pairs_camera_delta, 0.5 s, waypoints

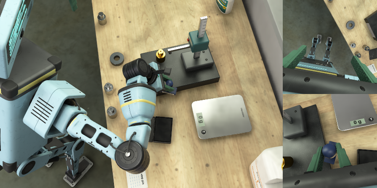R 110 -36 1440, 63 23 75, 17 89 -42, 30. L -285 -338 1307, 4 42 91, 81 52 -28, 110. Camera 1429, -4 -42 -91

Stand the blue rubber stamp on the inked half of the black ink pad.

R: position x=-10 y=+60 z=-22 rotation rx=+1.1 ry=+14.0 rz=+30.8 grip=-6
